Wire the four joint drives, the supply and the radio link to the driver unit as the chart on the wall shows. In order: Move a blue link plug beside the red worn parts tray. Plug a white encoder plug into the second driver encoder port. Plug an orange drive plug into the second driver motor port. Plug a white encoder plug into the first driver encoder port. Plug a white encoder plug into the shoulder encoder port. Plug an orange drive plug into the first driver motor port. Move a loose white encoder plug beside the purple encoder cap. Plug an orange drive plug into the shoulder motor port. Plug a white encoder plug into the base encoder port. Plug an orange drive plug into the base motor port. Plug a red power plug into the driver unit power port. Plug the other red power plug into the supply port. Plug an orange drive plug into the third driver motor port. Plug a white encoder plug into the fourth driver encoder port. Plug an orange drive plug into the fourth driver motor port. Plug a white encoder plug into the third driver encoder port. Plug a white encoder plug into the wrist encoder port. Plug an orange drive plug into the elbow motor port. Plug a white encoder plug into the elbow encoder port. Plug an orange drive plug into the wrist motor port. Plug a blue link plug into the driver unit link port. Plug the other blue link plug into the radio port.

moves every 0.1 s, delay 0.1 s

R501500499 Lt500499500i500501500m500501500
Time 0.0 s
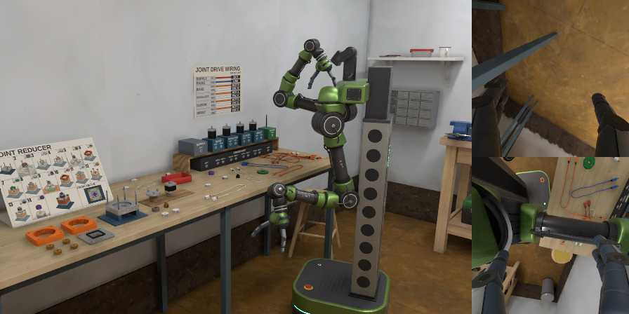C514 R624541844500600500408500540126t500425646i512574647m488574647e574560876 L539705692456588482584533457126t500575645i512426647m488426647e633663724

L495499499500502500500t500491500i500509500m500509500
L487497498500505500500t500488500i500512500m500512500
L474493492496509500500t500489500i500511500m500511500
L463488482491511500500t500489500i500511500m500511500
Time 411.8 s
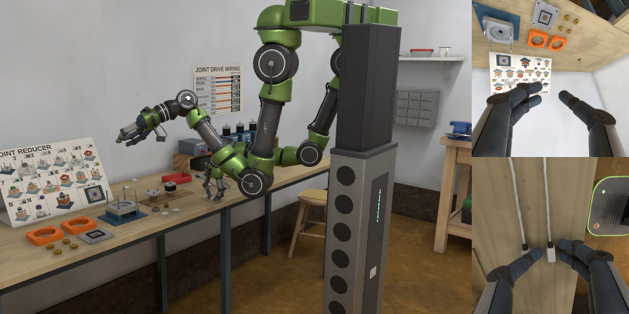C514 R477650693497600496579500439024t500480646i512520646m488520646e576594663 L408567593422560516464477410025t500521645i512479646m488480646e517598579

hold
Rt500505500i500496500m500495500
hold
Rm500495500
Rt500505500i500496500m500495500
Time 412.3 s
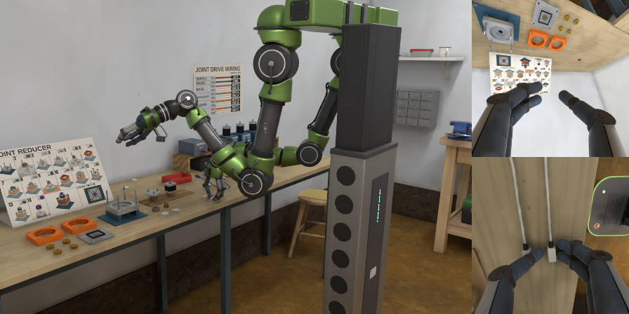C514 R476650693497600496579500439018t500483645i512518646m488517647e576594663 L408567593422560516464477410025t500521645i512479646m488480646e517598579

Rt500505500i500496500m500495500
Rt500505500m500495500
Rt500505500i500496501m500495500
Rt500500499i500496501m500500499
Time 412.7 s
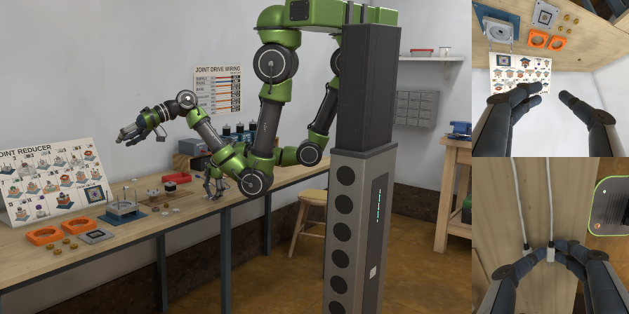C514 R476650693496600496579501439011t500486646i512514646m488512647e576594663 L408567593422560516464477410025t500521645i512479646m488480646e517598579

Ri500496500m500500499
Rt500500499i500498500
Rt500505499m500496499
Rt500509497i500498499m500493498
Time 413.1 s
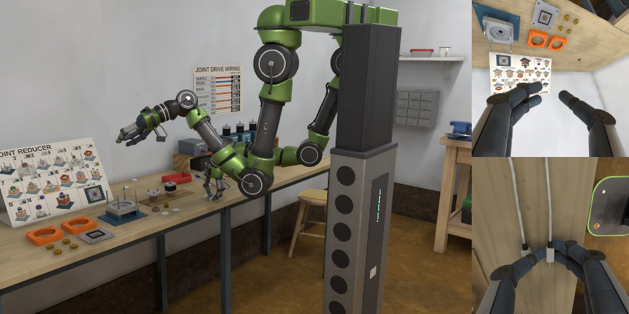C514 R477650693497600496579500439010t500485645i512512646m488513646e576594663 L408567593422560516464477410025t500521645i512479646m488480646e517598579

Rt500510497i500496499m500492498
Ri500495498
hold
hold
R502497500t500511496i500492498m500489496
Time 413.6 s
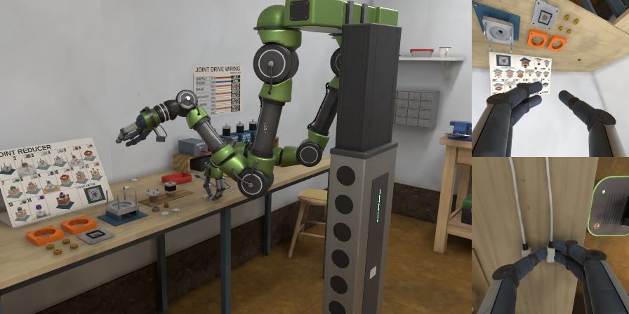C514 R476650693497600496579500439007t500488645i512512646m488512647e576594663 L408567593422560516464477410025t500521645i512479646m488480646e517598579

R502491500t500514494i500490496m500487494
R502480500
R501468500i500490496m500488495
R501456500499502503500m500488495
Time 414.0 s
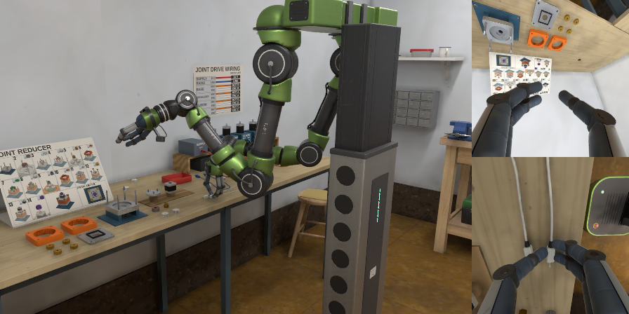C514 R477646693497600496579500439006t500488645i512512646m488511646e576594663 L408567593422560516464477410025t500521645i512479646m488480646e517598579

R501447500498503505500
R500442500497504507500
R499440499496504508500
R496439498496504508500
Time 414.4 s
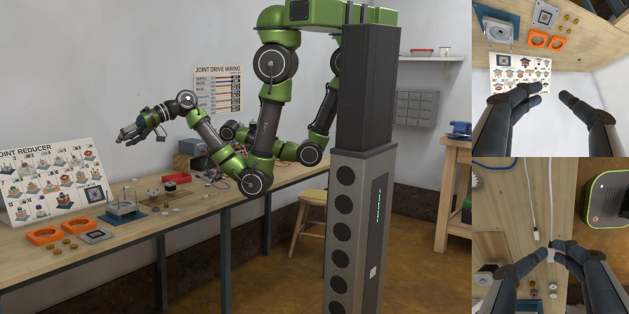C514 R476627693490599494576504436006t500488645i512512646m488511646e577594664 L408567593422560516464477410025t500521645i512479646m488480646e517598579

R494439497496504508500
R491438497496504508500
R490439496496503508500
R489439496496502508500
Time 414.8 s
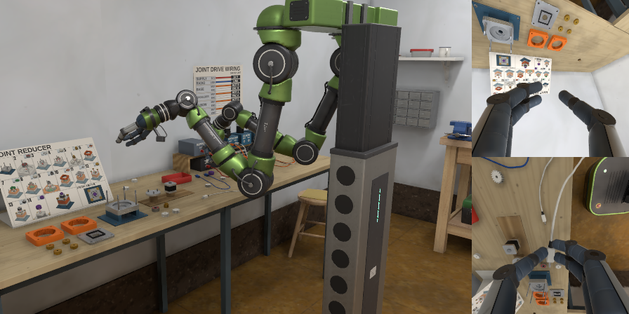C514 R473605692479597490572508432006t500488645i512512646m488511646e573593665 L408567593422560516464477410025t500521645i512479646m488480646e517598579

R489439495495502508500
R488438496495502509500
R488438496496502509500
R489439496496502508500
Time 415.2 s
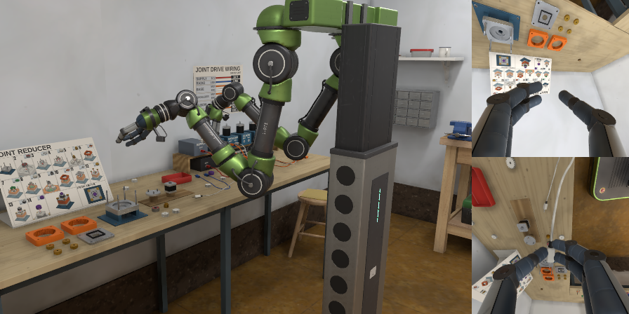C514 R468583690468594485569512429006t500488645i512512646m488511646e564588668 L408567593422560516464477410025t500521645i512479646m488480646e517598579

R490439496496502508500
R492439497496502508500
R493438498496502508500
R496438499497502508500
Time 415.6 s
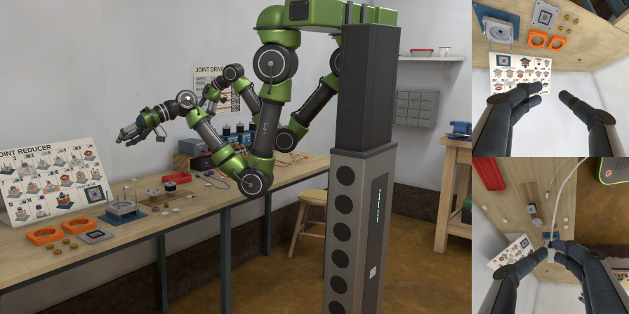C514 R464561689459589482566516427006t500488645i512512646m488511646e553581671 L408567593422560516464477410025t500521645i512479646m488480646e517598579

R498438500497502509500
R500439501498502509500
R502439501498502509500
R503439501498502508500
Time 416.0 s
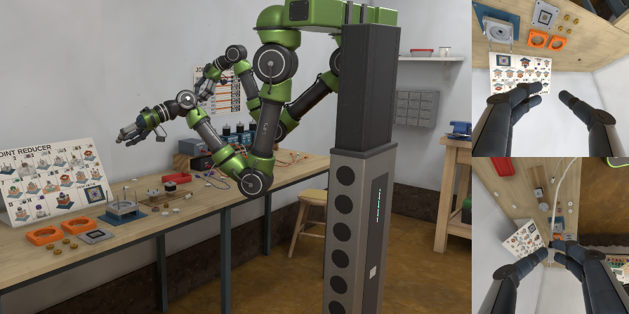C514 R462541689450584480563519425006t500488645i512512646m488511646e543572675 L408567593422560516464477410025t500521645i512479646m488480646e517598579

R503439500499501508500
R503440500499501507500
R503442500499501507500
R503449500499502505500
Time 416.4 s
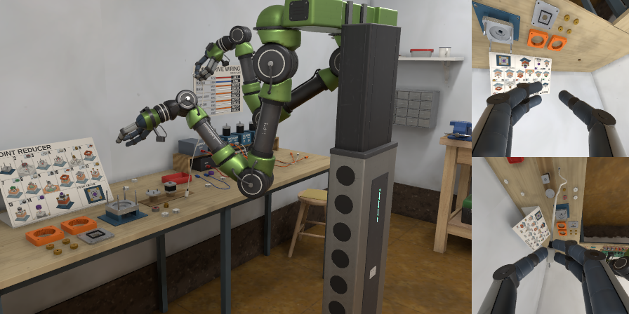C514 R463516689441578480559525423006t500488645i512512646m488511646e533561678 L408567593422560516464477410025t500521645i512479646m488480646e517598579

R503457500499502504500
R502469500498501502500
R502479500498501501500
R502489501
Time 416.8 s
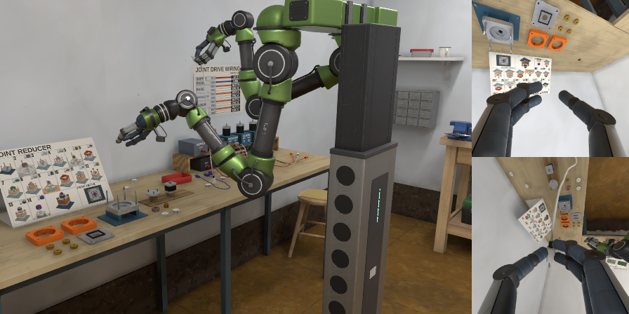C514 R463502689437575480556526421006t500488645i512512646m488511646e526549681 L408567593422560516464477410025t500521645i512479646m488480646e517598579

hold
hold
hold
hold
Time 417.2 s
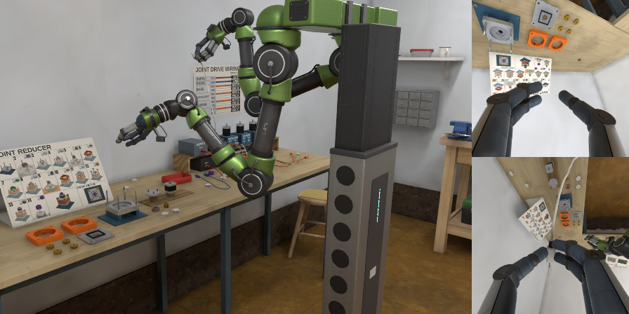C514 R463500689437575480556525421006t500488645i512512646m488511646e525547681 L408567593422560516464477410025t500521645i512479646m488480646e517598579

hold
R503500500
hold
hold
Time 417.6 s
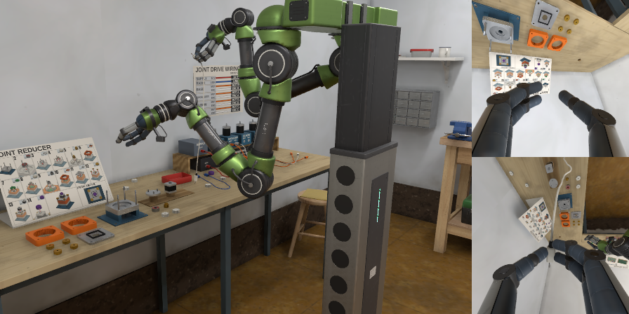C514 R463500689437575480556525421006t500488645i512512646m488511646e525547681 L408567593422560516464477410025t500521645i512479646m488480646e517598579

R503499500
hold
hold
hold
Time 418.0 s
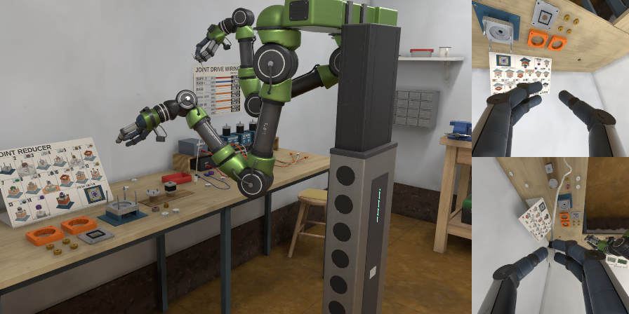C514 R463500689437575480556525421006t500488645i512512646m488511646e525547681 L408567593422560516464477410025t500521645i512479646m488480646e517598579

hold
B500499500
B503495500
B507487500
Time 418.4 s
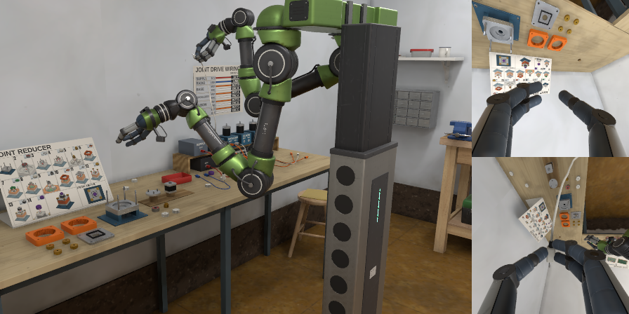C514 R463500689437575480556525421006t500488645i512512646m488511646e525547681 L408567593422560516464477410025t500521645i512479646m488480646e517598579

B512479500
B517471499
R503500506 B521463499
B525456499
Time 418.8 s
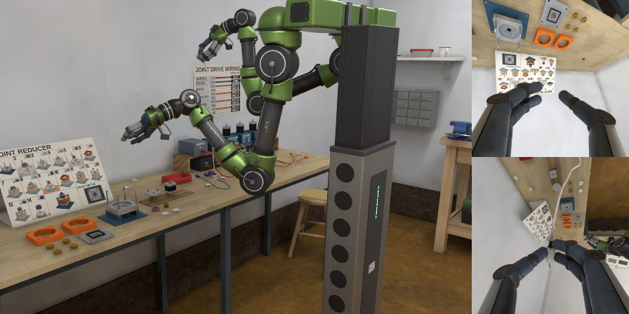C514 R466500701437575480555525421006t500488645i512512646m488511646e528547692 L411567605422560516464477410025t500521645i512479646m488480646e519598589

B528451499
B530447499
B531444499
B533441499
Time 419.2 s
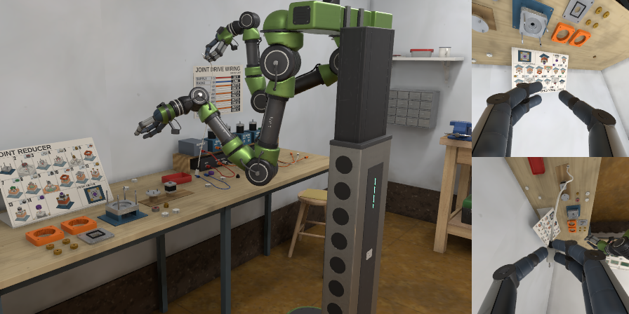C514 R472500726437575480555525421006t500488645i512512646m488511646e533547715 L416567630422560516463477410025t500521645i512479646m488480646e525598613

B534440499
B533441499
B532443499
B531446499
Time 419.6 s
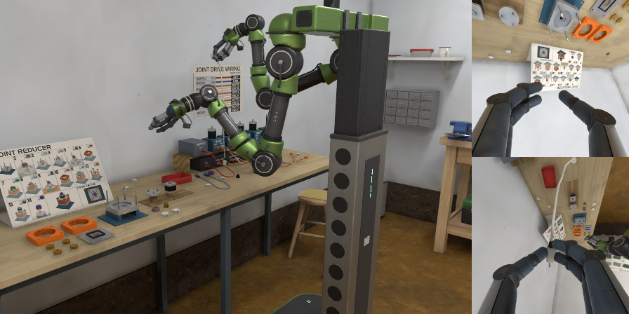C514 R479500756437575480555525420006t500488645i512512646m488511646e540547744 L423567660422560517463477410025t500521645i512479646m488480646e531598642

B529450499
B525455499
B521461499
B518469499
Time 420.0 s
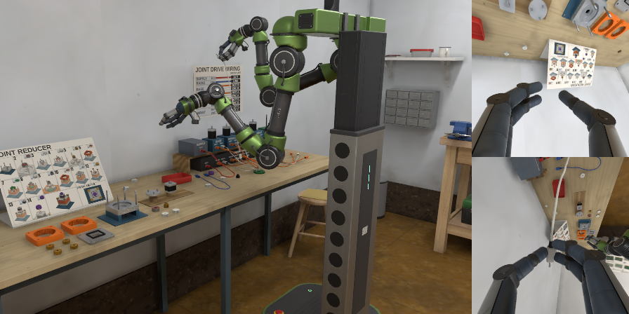C514 R485500781437575480555525420006t500488645i512512646m488511646e546547769 L429567684422560517463477410025t500521645i512479646m488480646e537598667

B514477500
B509485500
B504493500
hold
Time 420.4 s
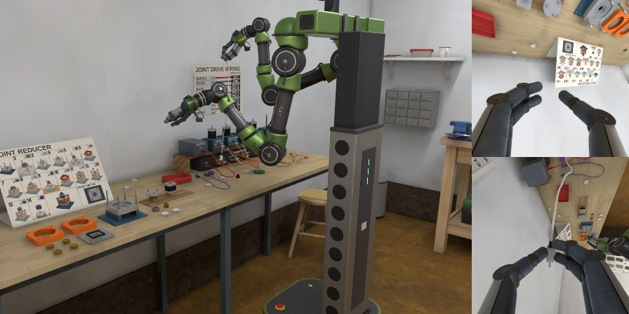C514 R488500791437575480555525420006t500488645i512512646m488511646e549547781 L432567695422560517463476410025t500521645i512479646m488480646e540598679

hold
hold
hold
hold
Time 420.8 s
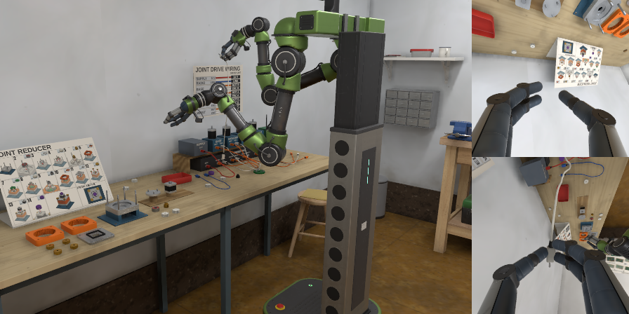C514 R487500789437575480555526420006t500488645i512512646m488511646e549547781 L431567694422560517463477410025t500521645i512479646m488480646e540598679

hold
hold
hold
R502499499
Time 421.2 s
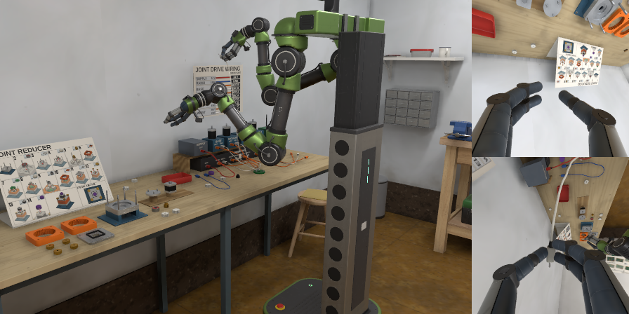C514 R487500790437575480555525420006t500488645i512512646m488511646e549547782 L431567695422560517463477410025t500521645i512479646m488480646e540598679

hold
hold
hold
hold
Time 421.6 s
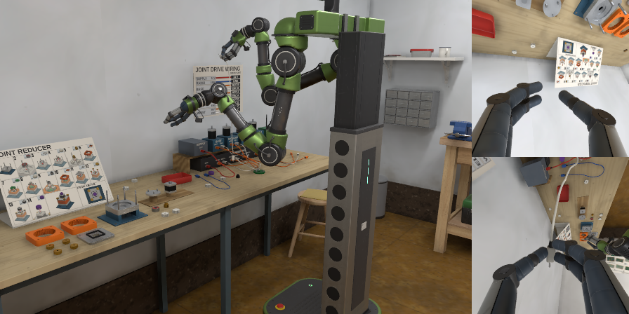C514 R487500790437575480555525420006t500488645i512512646m488511646e549547782 L431567694422560517463477410025t500521645i512479646m488480646e540598679

hold
hold
hold
hold
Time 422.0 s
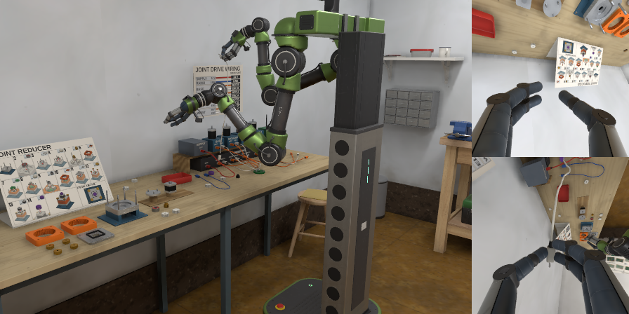C514 R487500790437575480555525420006t500488645i512512646m488511646e549547782 L431567694422560517463477410025t500521645i512479646m488480646e540598679

hold
hold
hold
hold
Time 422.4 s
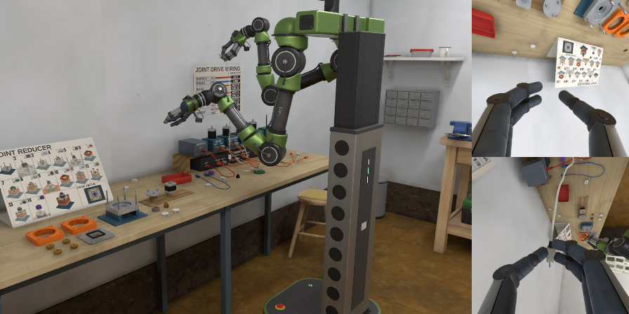C514 R487500790437575480555525420006t500488645i512512646m488511646e549547782 L431567694422560517463477410025t500521645i512479646m488480646e540598679

hold
hold
hold
hold
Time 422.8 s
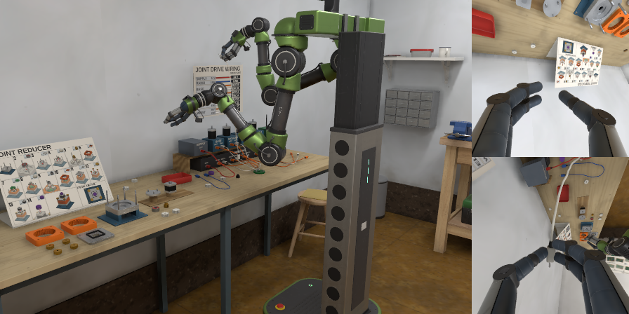C514 R487500790437575480555525420006t500488645i512512646m488511646e549547782 L431567694422560517463477410025t500521645i512479646m488480646e540598679

hold
hold
hold
hold
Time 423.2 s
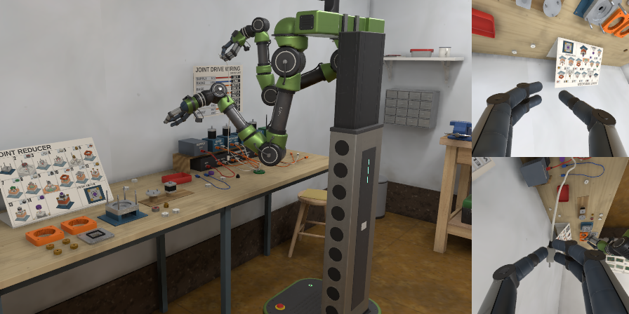C514 R487500790437575480555525420006t500488645i512512646m488511646e549547782 L431567694422560517463477410025t500521645i512479646m488480646e540598679

hold
hold
hold
hold
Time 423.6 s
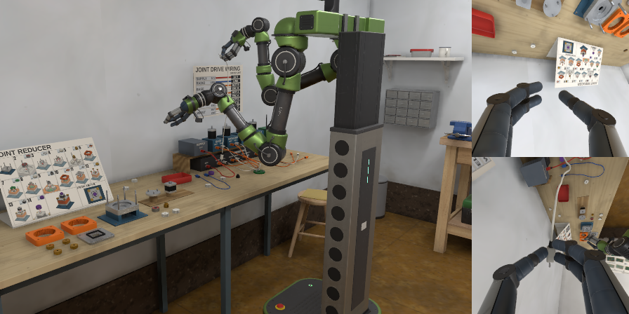C514 R487500790437575480555525420006t500488645i512512646m488511646e549547782 L431567694422560517463477410025t500521645i512479646m488480646e540598679

hold
hold
hold
hold
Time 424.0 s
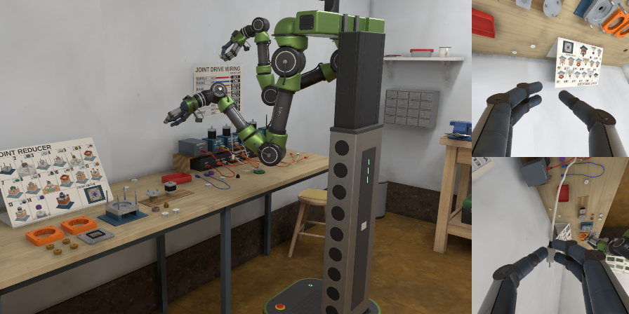C514 R487500790437575480555525420006t500488645i512512646m488511646e549547782 L431567694422560517463477410025t500521645i512479646m488480646e540598679

hold
hold
R507499503499498502500
R512499506498495503500
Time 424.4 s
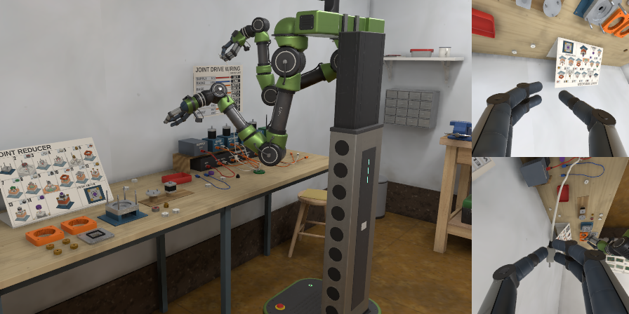C514 R487500790437575480555525420006t500488645i512512646m488511646e549547782 L431567694422560517463477410025t500521645i512479646m488480646e540598679

R521500510498495505500
R527500513498495506500
R530500515498496506500
R531499516498495505500
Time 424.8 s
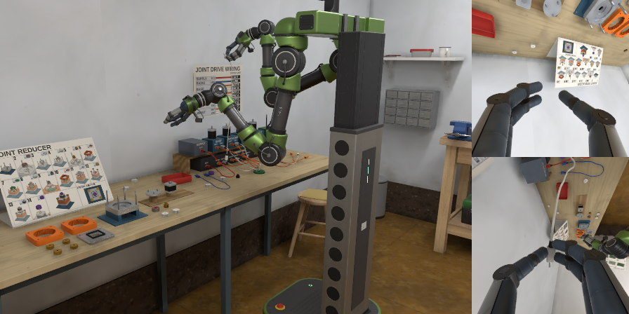C514 R494500794433570475558527423006t500488645i512512646m488511646e553550788 L431567694422560517463477410025t500521645i512479646m488480646e540598679

R532499517499496505500
R533500518499496505500
R539500521500497505500
R546499524501499505500
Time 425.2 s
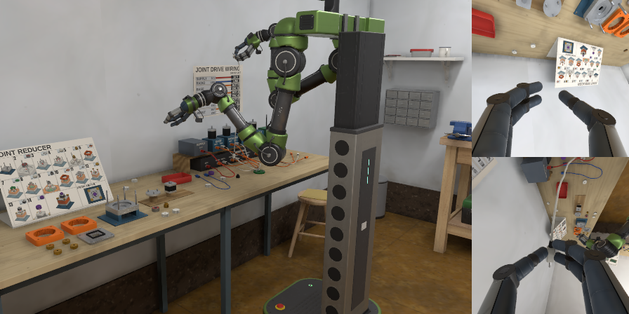C514 R505500800430565470560530426006t500488645i512512646m488511646e561554797 L431567694422560517463477410025t500521645i512479646m488480646e540598679

R552499528502501505500
R555499529502502505500
R556500530503503504500
R555500530503503503500
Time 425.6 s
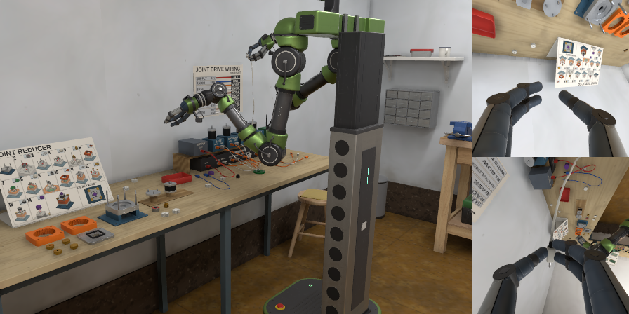C514 R523500810426561473556536426006t500488645i512512646m488511646e574558810 L431567694422560517463477410025t500521645i512479646m488480646e540598679

R554499530503504501500
R554499530503505500500
R554499530503506499500
R554499530503507499500
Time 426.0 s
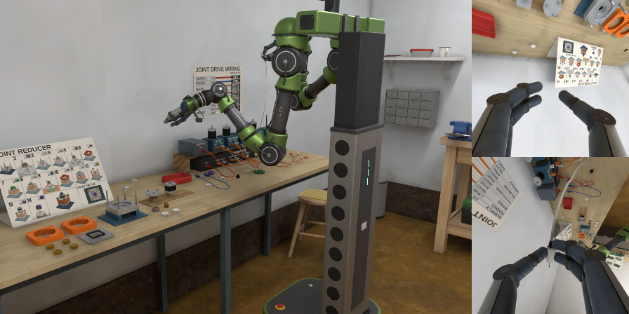C514 R543500821423561480551540424006t500488645i512512646m488511646e591559822 L431567694422560517463477410025t500521645i512479646m488480646e540598679

R553499530503508499500
R553499530503510498500
R552499530502511498500
R552499530502513498500
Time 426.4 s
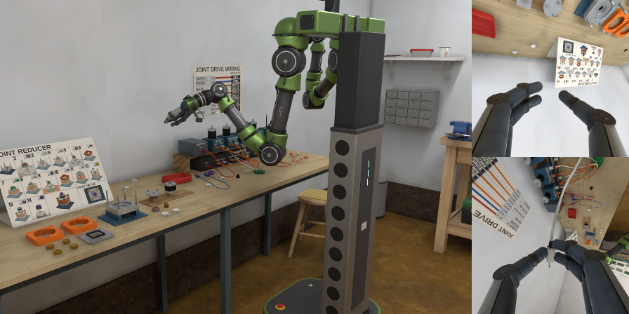C514 R560500832423562489545542421006t500488645i512512646m488511646e610558830 L431567695422560517463477410025t500521645i512479646m488480646e540598679

R552499531503515498500
R552499531504516498500
R551500531504517498500
R551500530503519498500
